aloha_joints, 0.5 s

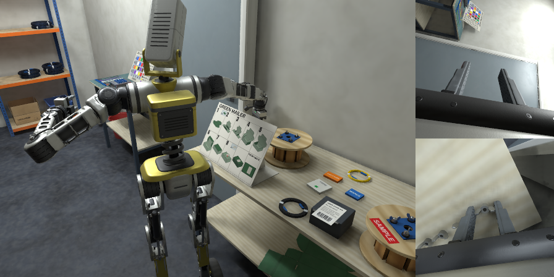R joints 54 57 -71 21 95 -68 53, 388 -652 818, 0 0 -100, 100 -6 0, 33. L joints -52 57 47 120 -26 20 4, 419 394 1129, 91 -41 0, 0 0 100, 50. Torso joints 479. Base. Camera -1119 223 1620, 84 -29 -46, -34 -94 -2
[-0.911, 0.994, 0.820, 2.090, -0.454, 0.349, 0.077, 0.45, 0.940, 0.997, -1.245, 0.363, 1.657, -1.185, 0.928, 0.30, 0.479, 0.000, 0.000, 0.000]

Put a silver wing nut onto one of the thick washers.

[-0.915, 0.995, 0.827, 2.092, -0.454, 0.349, 0.081, 0.45, 1.024, 1.155, -1.385, 0.624, 1.705, -1.214, 1.010, 0.00, 0.478, 0.000, 0.000, 0.000]
